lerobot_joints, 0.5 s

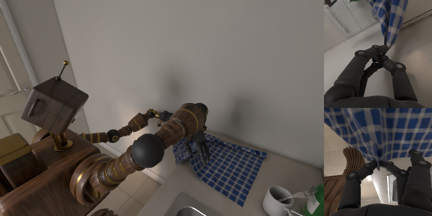R joints -5 137 92 137 -91 95, 435 -493 1001, -13 1 -99, -7 -100 0, 1, tips 0 -10 144, 23 77 146, 0 8 144, -23 84 143. L joints 66 -21 40 -106 67 78, 739 -222 952, 13 -99 0, 50 7 -86, 0, tips 0 -2 141, 23 13 140, 0 -14 150, -23 12 140. Torso joints 477. Camera -137 -731 1569, 72 53 -45, 59 -81 -2
{"right_j1.pos": -4.9, "right_j2.pos": 136.7, "right_j3.pos": 91.9, "right_j4.pos": 137.4, "right_j5.pos": -91.4, "right_j6.pos": 95.4, "right_grip.pos": 0, "right_thumb_x.pos": 0.0, "right_thumb_y.pos": -9.8, "right_thumb_z.pos": 143.6, "right_index_x.pos": 23.0, "right_index_y.pos": 76.9, "right_index_z.pos": 145.5, "right_middle_x.pos": 0.0, "right_middle_y.pos": 8.4, "right_middle_z.pos": 143.8, "right_ring_x.pos": -23.0, "right_ring_y.pos": 83.7, "right_ring_z.pos": 143.3, "left_j1.pos": 65.7, "left_j2.pos": -20.9, "left_j3.pos": 40.3, "left_j4.pos": -106.3, "left_j5.pos": 66.9, "left_j6.pos": 78.3, "left_grip.pos": 0, "left_thumb_x.pos": 0.0, "left_thumb_y.pos": -1.8, "left_thumb_z.pos": 141.1, "left_index_x.pos": 23.0, "left_index_y.pos": 12.7, "left_index_z.pos": 139.9, "left_middle_x.pos": 0.0, "left_middle_y.pos": -13.5, "left_middle_z.pos": 149.7, "left_ring_x.pos": -23.0, "left_ring_y.pos": 12.3, "left_ring_z.pos": 139.9, "t1.pos": 477.3}

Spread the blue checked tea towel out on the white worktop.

{"right_j1.pos": -5.1, "right_j2.pos": 137.2, "right_j3.pos": 91.4, "right_j4.pos": 137.9, "right_j5.pos": -91.7, "right_j6.pos": 95.0, "right_grip.pos": 0, "right_thumb_x.pos": 0.0, "right_thumb_y.pos": -3.7, "right_thumb_z.pos": 141.1, "right_index_x.pos": 23.0, "right_index_y.pos": 77.9, "right_index_z.pos": 145.5, "right_middle_x.pos": 0.0, "right_middle_y.pos": 0.4, "right_middle_z.pos": 140.7, "right_ring_x.pos": -23.0, "right_ring_y.pos": 88.1, "right_ring_z.pos": 140.3, "left_j1.pos": 65.7, "left_j2.pos": -20.9, "left_j3.pos": 40.3, "left_j4.pos": -106.3, "left_j5.pos": 66.9, "left_j6.pos": 78.3, "left_grip.pos": 0, "left_thumb_x.pos": 0.0, "left_thumb_y.pos": -17.7, "left_thumb_z.pos": 129.8, "left_index_x.pos": 23.0, "left_index_y.pos": 12.8, "left_index_z.pos": 139.9, "left_middle_x.pos": 0.0, "left_middle_y.pos": 10.7, "left_middle_z.pos": 139.2, "left_ring_x.pos": -23.0, "left_ring_y.pos": 12.6, "left_ring_z.pos": 139.7, "t1.pos": 477.3}
